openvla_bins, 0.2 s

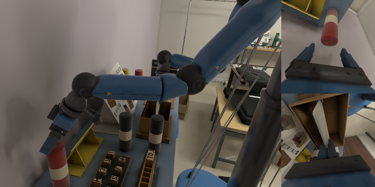R 93 39 973, -13 99 11, 98 14 -17, 6. L -280 145 594, -58 74 33, 4 44 -90, 86. Camera 626, 6 -90 -44

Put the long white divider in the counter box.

127 145 136 128 128 128 0 128 128 128 128 128 128 233
